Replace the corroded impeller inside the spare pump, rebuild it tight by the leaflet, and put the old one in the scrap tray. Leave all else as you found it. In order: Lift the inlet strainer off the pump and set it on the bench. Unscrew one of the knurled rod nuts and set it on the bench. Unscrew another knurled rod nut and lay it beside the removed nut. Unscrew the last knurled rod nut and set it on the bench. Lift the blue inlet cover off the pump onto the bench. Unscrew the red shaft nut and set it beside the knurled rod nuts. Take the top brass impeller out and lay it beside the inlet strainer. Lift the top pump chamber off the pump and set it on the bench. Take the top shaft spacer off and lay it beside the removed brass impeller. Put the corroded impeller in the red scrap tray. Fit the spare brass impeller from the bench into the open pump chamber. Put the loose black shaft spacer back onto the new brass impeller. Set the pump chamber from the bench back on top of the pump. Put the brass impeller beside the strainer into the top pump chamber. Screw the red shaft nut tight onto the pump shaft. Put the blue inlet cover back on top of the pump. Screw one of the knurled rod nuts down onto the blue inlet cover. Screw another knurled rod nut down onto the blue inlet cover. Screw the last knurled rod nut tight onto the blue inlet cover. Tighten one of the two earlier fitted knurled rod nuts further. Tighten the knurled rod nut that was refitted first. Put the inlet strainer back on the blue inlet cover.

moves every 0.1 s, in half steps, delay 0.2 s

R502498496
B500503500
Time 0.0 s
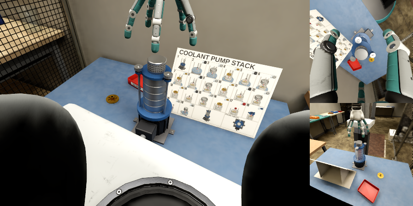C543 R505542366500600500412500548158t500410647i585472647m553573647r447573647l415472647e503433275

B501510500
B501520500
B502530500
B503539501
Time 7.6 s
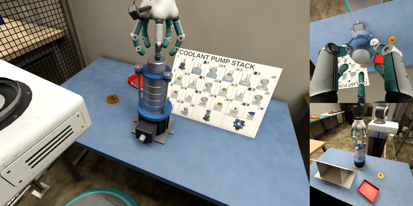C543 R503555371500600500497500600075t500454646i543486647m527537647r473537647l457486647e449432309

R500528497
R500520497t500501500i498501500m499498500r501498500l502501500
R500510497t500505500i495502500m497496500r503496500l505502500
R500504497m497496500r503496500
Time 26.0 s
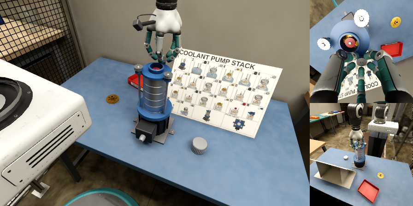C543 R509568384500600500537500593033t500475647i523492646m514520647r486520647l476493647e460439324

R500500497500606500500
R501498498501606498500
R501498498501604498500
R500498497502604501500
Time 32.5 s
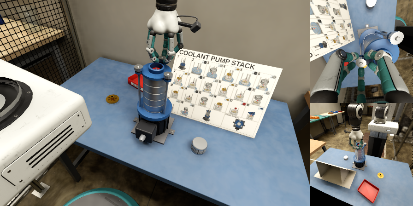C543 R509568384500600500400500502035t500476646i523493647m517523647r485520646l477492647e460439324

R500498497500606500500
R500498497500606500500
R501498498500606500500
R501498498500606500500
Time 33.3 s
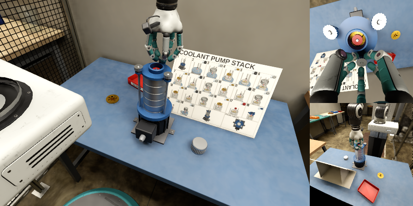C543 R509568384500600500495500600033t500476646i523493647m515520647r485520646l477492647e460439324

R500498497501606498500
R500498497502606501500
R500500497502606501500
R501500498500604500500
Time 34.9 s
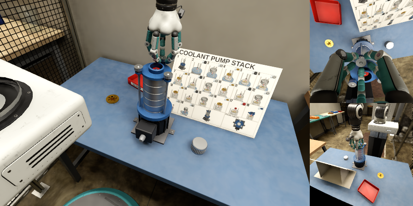C543 R509568384500600500493500400033t500476646i523493647m515520647r485520646l477492647e460439324

R500504497500526500500t500503500i496501500m498497500r502497500l505502500
R500502497500504500500t500504500i495502500m497496500r503497500l506502500
R500500497500488500500t500504500i495502500m497496500r503496500l506502499
R500498497500474500500t500504500i494502500m497496500r503496500l501500499
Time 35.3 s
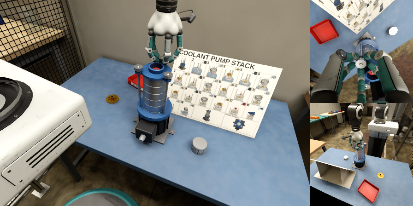C543 R509569384500600500455500411032t500476646i522493647m514520647r486519646l478493647e461439325

R500498497500456500500t500499500i499500499m497496500r503496500
R500498497500434500500t500499500i499500499m497495500r500500499
R500498497502416501500t500504498i493502496m497496497r504496497l507503497
R500498497502404501500t500510495i485504493m494491493r508491493l514505493
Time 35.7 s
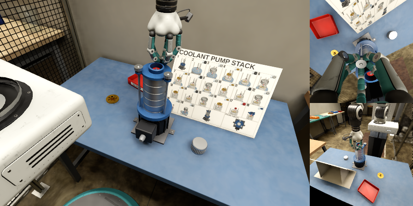C543 R509569384501600500473500404024t500479647i519495648m511516647r488516647l480493647e461439325

R500498497500398500500t500515493i479505489m491485489r511486490l519507490
R500498497500394500500l519507490
R500498497500394500500i480505489r510486491l518506490
R500498497500394500500m491485490
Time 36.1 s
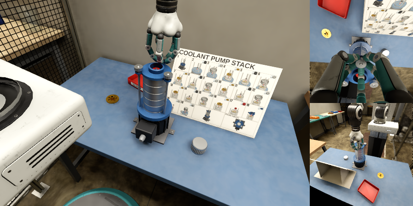C543 R509570384500600500541500409021t500480646i518495647m510515646r489515646l482494646e461439325

R500498497500394500500
R500498497500396500500l518505490
R500498497500396500500
R500498497500394500500
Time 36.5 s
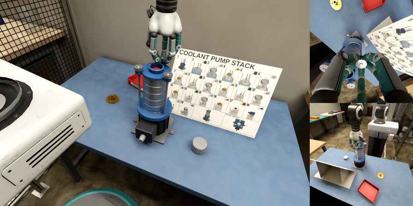C543 R509570384500600500594500465021t500481646i518495647m510515646r489515646l482494646e461439325

R500498497500394500500
R498498496500394500500
R500498494500396500500
R501498496500396500500
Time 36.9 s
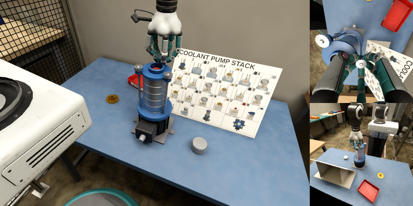C543 R509569384500600500591500542021t500481646i518495647m510515646r489515646l482494646e461439324

R501498496498394499500
R501498496498394499500i480503489m491484490
R501498496500394500500
R501498496500394500500
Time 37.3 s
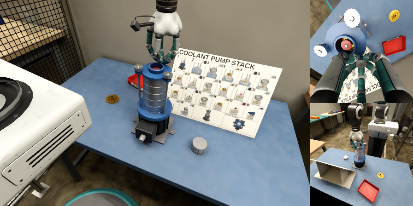C543 R509569384500600500543500590021t500481646i518495647m510515646r489515646l482494646e461439325

R501498496500396500500
R501498496500396500500
R501498496500394500500
R501498496500394500500
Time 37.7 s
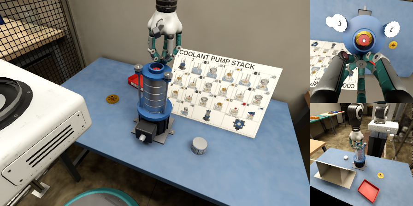C543 R509569384500600500457500590021t500481646i518495647m510515646r489515646l482494646e461439325

R501498496500394500500
R501498496500396500500
R501498496500396500500
R501498496500398500500i480504489m492484490l518504490
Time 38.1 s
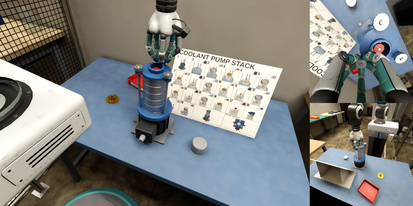C543 R509569384500600500405500532021t500481646i518495647m510515646r489515646l482494647e461439325

R501498496500408500500
R503498497500424500500t500507497i488502495m495491495r506492496l511502495
R503498497500446500500t500501500i499500500m499499500r501499500l501501500
R501498498501468498500t500499500i501500500m500501500r500501500l499500500
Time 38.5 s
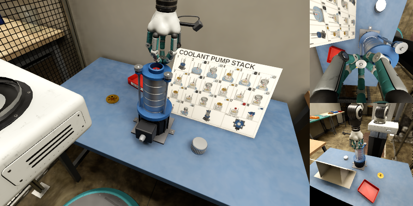C543 R508569384500600500408500460021t500481646i518495647m510515646r489515646l482494647e461439325

hold
R500500497500496500500t500499499i500499499m501500499r500500499l500500499
Ri501499499m501500499r500501499l499500499
Rt500496499i503498499m503502499r498503499l497499499
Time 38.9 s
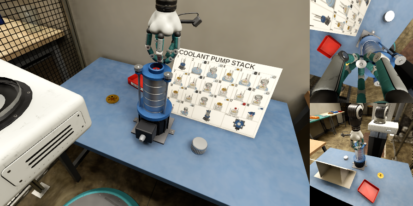C543 R509569384501600500423501436025t500479647i520495648m511517647r488516647l480493647e460439324

Rt500497500i503498500m503503500l496499500
R501496496500510500500t500498500i502499500m503503500l497499500
R501492496500524500500m503503501l499500500
R500492497502544501500t500501500m503503501
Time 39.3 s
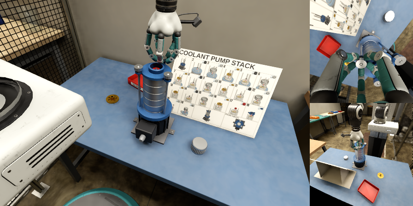C543 R509569384500600500423500436029t500476646i522494646m512517645r486518646l478492646e461439325

R498496499503566500500m502503501
R501498498500584500500
R501496498500596500500m499500500
R500496497500604500500t500499500i501499500r500500501
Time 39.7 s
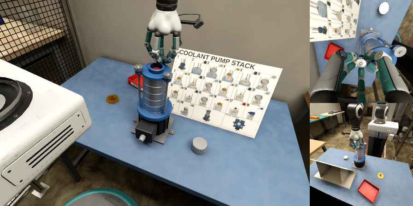C543 R509568384500600500407500464032t500477646i522493647m515520646r486519646l477492646e460439324

R500496497500606500500m499499500
R500498497500606500500
R501498498500604500500
R498498499500604500500
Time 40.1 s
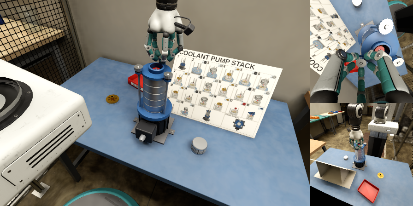C543 R509568384500600500404500528032t500476646i523493647m514520646r486519646l477492646e460439324

R498498499500606500500
R500498497500606500500
R501498498500606500500
R500500497500606500500
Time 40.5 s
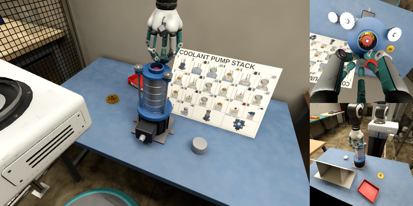C543 R509568384500600500462500592032t500476646i523492647m514520646r486519647l477492646e460439324

R500500497501606498500
R500498497501606498500
R500498497502604501500
R500498497502604501500
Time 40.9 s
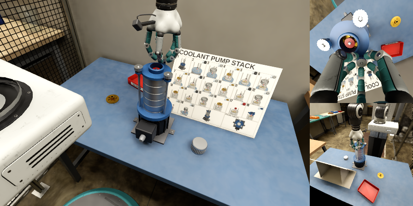C543 R509568384500600500530500595032t500476646i523492647m514520646r486519647l477492646e460439324

R501498498500606500500
R501498498500606500500
R500498497500606500500
R500498497500606500500
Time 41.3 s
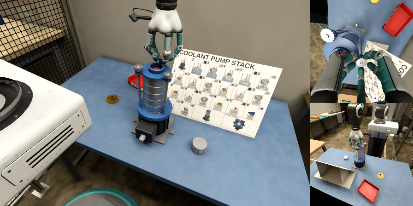C543 R509568384500600500593500536032t500476646i523492647m514520646r486519647l477492646e460439324

R500498497501606498500
R500500497501604498500
R500500497500604500500
R500500497502606501500
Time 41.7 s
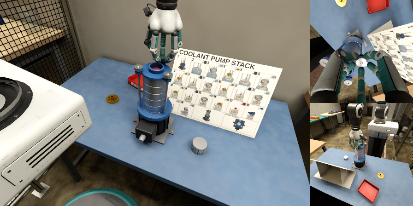C543 R509568384500600500591500459032t500476646i523492647m514520646r486519647l477492646e460439324

R500500497501606498500
R500500497500606500500
R500500497500602500500
R500500497500592500500r500501500
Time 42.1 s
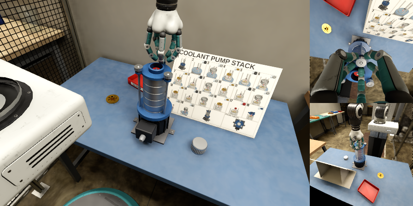C543 R509568384500600500535500406032t500476646i523492647m514520646r486519647l477492646e460439324

R500500497500574500500
R500502497500554500500
R501504498501532498500t500502500i497501500m499498500r502497500l502501500
R501502498501508498500t500504500i495502500m498496500r503496500l504501500
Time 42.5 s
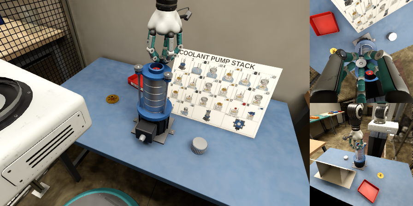C543 R509568384500600500473500404032t500476646i523492647m514520646r486519647l477492646e460439324

R500500497500490500500t500504501r503496500l504501500
R500498497500478500500t500504501i495502500m497496500r503496500l504501500
R500498497500460500500t500504500i495502500m497496500r500499500l505502500
R500498497500438500500t500499499i499500499l500501500
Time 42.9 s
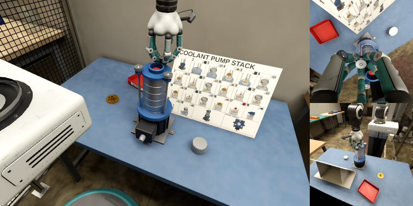C543 R509569384500600500458500409026t500479646i520494647m513517646r488517647l479493647e461439324

R500498497500420500500t500505497i493501496m497495497r505494496l506503497
R500500497500406500500t500510495i487503492m493490493r510488492l513505492
R500498497500398500500t500515493i481505489m490485489r513484489l518507489
R500498497500394500500
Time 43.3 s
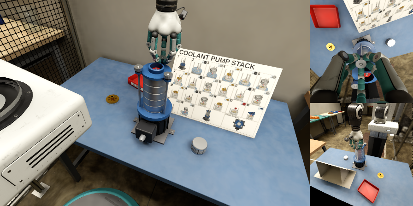C543 R509569384501600500492500400024t500479647i519495647m511516647r487516647l480493647e461439324

R500498497500394500500t500513493
R498496496500394500500
R498496496499394502500
R500498497499396502500
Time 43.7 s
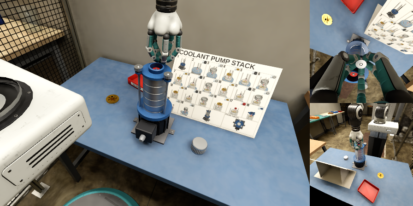C543 R509569384501600500570500429021t500481646i517495646m511514646r489515646l482494646e461439324

R500498497500396500500
R500496494500394500500
R501496496500394500500
R501498496500396500500
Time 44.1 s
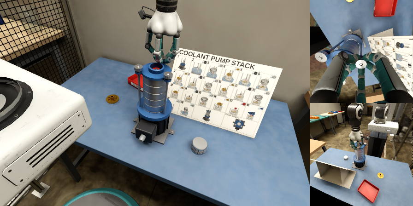C543 R509569385500600500600500500021t500481646i517495646m511514646r489515646l482494646e461439324

R501498496500396500500
R501498496500394500500
R501498496500394500500
R501496496498394499500
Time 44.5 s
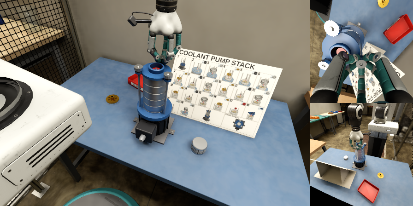C543 R509569384500600500570500571021t500481646i518495646m511515646r489515646l482494646e461439324

R501496496498394499500
R501498496500396500500t500512494r510485490l517505491
R501498496500396500500
R501496496500394500500
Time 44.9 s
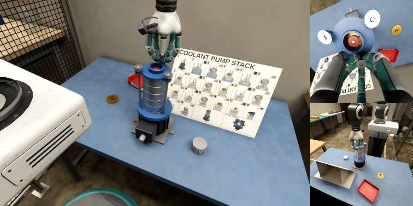C543 R509569384500600500498500600021t500481646i517495646m511515646r489515646l482494646e460439324

R501498496500394500500
R503498497500396500500
R503496497500396500500
R503498497500394500500
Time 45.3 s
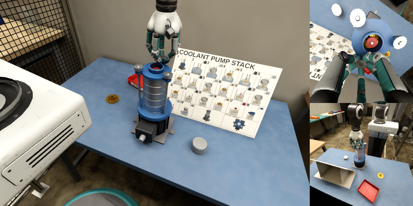C543 R508569384500600500435500576021t500481646i517495646m510515646r489515646l482494646e461439324

R500498497501394498500
R500498497501398498500
R501498498500406500500
R501498498500420500500t500508496i488503494m494490494r508490494l512504494
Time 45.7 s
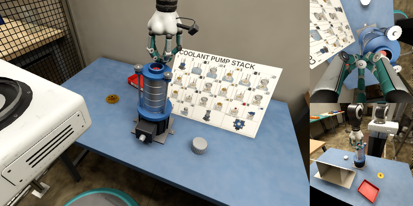C543 R509569384500600500400500507021t500481646i517495646m510515646r489515646l482494646e460439324

R500498497500442500500t500502499i497501499m498498499r502498499l503501499
R500498497500464500500t500499500i501500500m500501500r499500500l499500500
R500498497500482500500r500501500
Rt500499499m501500499r500501499l499500499
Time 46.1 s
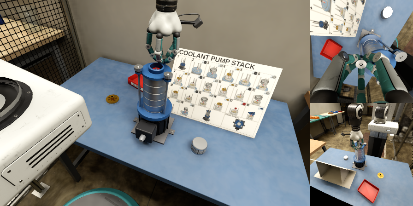C543 R509569384500600500418500442022t500481647i518495647m511515646r488515647l481493647e460439324

Ri501499499m501500499r500501499
Rt500497500i503498500m503502500r498503500l497499500
Rt500496500i503498500m502503500r498503500l497499500
R501496498500506500500t500497500
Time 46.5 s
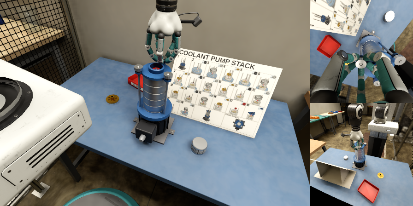C543 R509569384500600500423500436026t500479646i520495646m512517646r487517646l480492646e460439324

R501494498500518500500t500499500l499500500
R500494497500536500500i501500500
R500496497500558500500
R500496497500576500500i501500500m501500500
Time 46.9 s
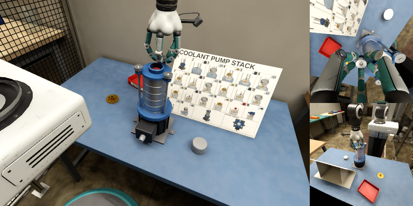C543 R509568384500600500417500444032t500475646i522493647m513519646r485519646l477492647e460439324

R501496498500590500500
R501496498501598498500
R500498497500602500500i500499500
R500498497500602500500
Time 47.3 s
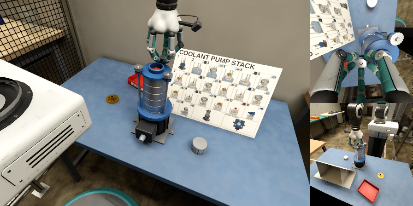C543 R509568384500600500400500500032t500476646i523493647m514519646r485520646l477492647e460439324

R500498497500602500500
R500498497500602500500
R500498497500604500500
R500498497500604500500
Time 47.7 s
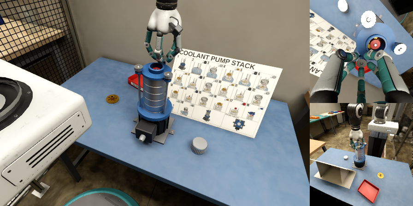C543 R509568384500600500428500570033t500476646i523492647m514519646r485520646l477492647e460439324

R500498497501602498500
R500498497501602498500
R498498499502602501500
R501500498502602501500
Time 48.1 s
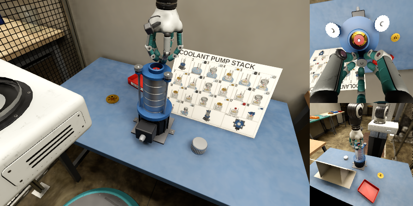C543 R509568384501600500488500599033t500476646i523492647m514519646r485520646l477492647e460439324

R501500498500602500500
R500500497500598500500
R500500497500586500500
R500500497500570500500
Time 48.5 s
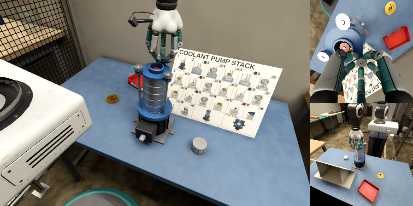C543 R509568384500600500568500574033t500476646i523492647m514519646r485520646l477492647e460439324

R500502497500550500500
R500502497500528500500t500502500i497501500m499499500r502498500l503502500
R500502497500508500500t500504500i495502500m498497500r503496500l504502500
R501500498503492500500t500504500m498497501l505502500
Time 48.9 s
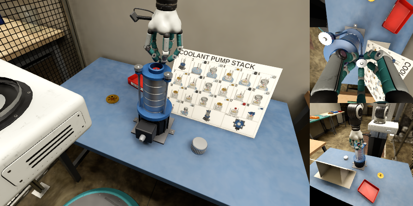C543 R509568384500600499593500535032t500476646i523492647m514519646r485520646l477492647e460439324

R500498497503478500500t500504500i495502500m498497501r503496500l505502500
R500498497500464500500t500500501i500500499m497497500r503496500l505502500
R500498497500444500500t500501500i498501499m499499499r501499499l502501499
R500498497500424500500t500505498i491502496m495493496r505494496l507503496
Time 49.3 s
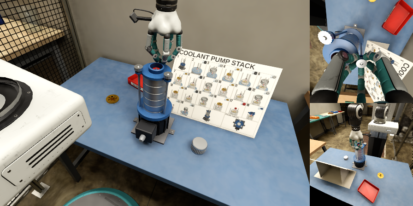C543 R509569384500600501591500541026t500479647i520494647m513517647r488516647l481494647e460439324

R500498497500410500500t500509495i485504493m492488493r508490493l513505492
R500498497500402500500t500513493i480506489m489484489r512485489l518506489
R500498497500398500500
R500496497498398499500t500511494
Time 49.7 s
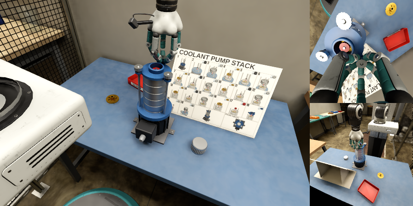C543 R509569384500600500550500587022t500481646i519495647m511516646r488515646l483494647e460439324

R500496497498398499500m491485490
R500496497500398500500
R500496497500398500500l517507489
R500496497500398500500
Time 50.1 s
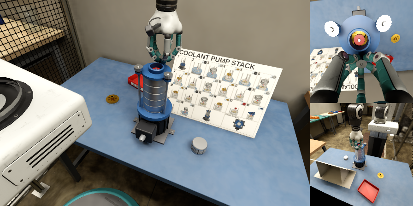C543 R509569384500600500476500597021t500481646i518495646m510516646r488514646l483494646e460439324

R500496497500398500500
R501496496500400500500
R501496496500400500500
R500496497500398500500
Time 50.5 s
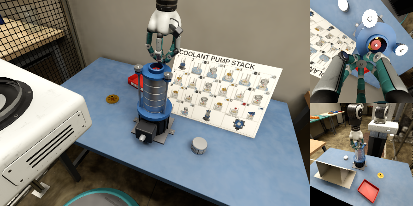C543 R509569384500600500415500553021t500481646i518495646m510516646r488514646l483494646e460439324

R501496496500398500500
R501496496500404500500
R501496496500414500500
R500498497500430500500
